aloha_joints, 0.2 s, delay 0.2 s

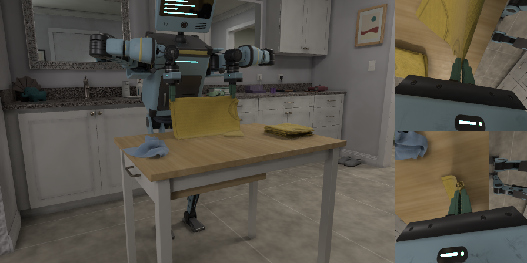R joints 126 46 -99 123 94 -85 -14, 413 -181 942, 0 0 -100, -100 -1 0, 4. L joints 120 44 -92 124 -88 89 -10, 408 165 943, 0 0 -100, -100 -1 0, 5. Torso joints 407. Base. Camera 1597 -646 1017, -88 44 -18, 45 89 -1
[2.098, 0.767, -1.606, 2.159, -1.528, 1.557, -0.173, 0.05, 2.205, 0.805, -1.732, 2.154, 1.646, -1.478, -0.243, 0.03, 0.407, 0.000, 0.000, 0.000]

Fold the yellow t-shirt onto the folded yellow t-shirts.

[2.217, 0.783, -1.542, 2.236, -1.372, 1.619, -0.104, 0.06, 2.334, 0.829, -1.678, 2.230, 1.799, -1.544, -0.193, 0.00, 0.406, 0.000, 0.000, 0.000]
